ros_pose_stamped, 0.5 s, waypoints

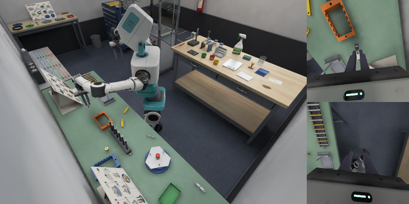R 357 -295 1109, -1 0 -100, -83 -56 1, 43. L 519 249 979, 0 1 -100, 86 51 0, 13. Base. Camera -102 1136 1935, 5 -70 -71, -100 -8 0
right_pose: {position: {x: 0.3567, y: -0.2950, z: 1.1094}, orientation: {x: 0.884, y: -0.468, z: -0.003, w: 0.001}}
right_gripper: {position: 0.0432}
left_pose: {position: {x: 0.5192, y: 0.2489, z: 0.9788}, orientation: {x: -0.493, y: -0.870, z: -0.002, w: 0.002}}
left_gripper: {position: 0.0135}
base: {forward: 0.0000, left: 0.0000, turn_left: 0.000}

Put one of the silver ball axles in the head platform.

right_pose: {position: {x: 0.3551, y: -0.2935, z: 1.1109}, orientation: {x: 0.884, y: -0.468, z: -0.002, w: 0.001}}
left_pose: {position: {x: 0.5162, y: 0.2505, z: 0.9800}, orientation: {x: -0.493, y: -0.870, z: -0.002, w: 0.000}}
left_gripper: {position: 0.0005}
base: {forward: -0.0967, left: -0.0084, turn_left: 0.173}
